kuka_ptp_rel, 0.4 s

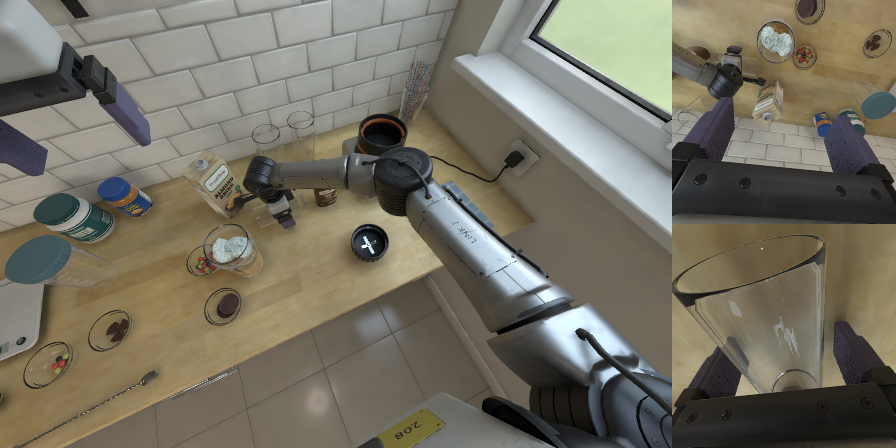R joints 80 7 -100 62 -97 80 -33, 607 -21 21, 0 -10 -99, 100 0 0, 94. L joints 110 30 -74 90 -71 115 -114, 497 143 450, 0 0 -100, 0 100 0, 94. Torso joints 482. Camera 218 -26 622, 42 -18 -89, -40 -91 0

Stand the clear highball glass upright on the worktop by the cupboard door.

R: PTP_REL {A1 -0.01, A2 -0.03, A3 -0.01, A4 -0.05, A5 -0.01, A6 0.01, A7 -0.04}
R: GRIP(53.7)
